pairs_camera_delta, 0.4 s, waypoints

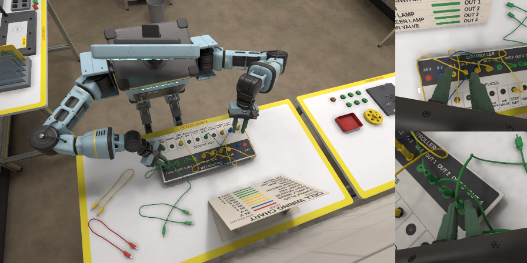R -153 153 999, 56 54 63, -29 84 -46, 12. L 175 -7 892, -8 80 60, -100 -6 -4, 28. Base. Camera 1056, 7 -46 -88

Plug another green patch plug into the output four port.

R: position x=-1 y=+3 z=+6 rotation rx=+0.0 ry=+0.0 rz=+0.0 grip=-12 | L: position x=+0 y=+0 z=+0 | base forward=-1 left=+0 turn_left=+0.0
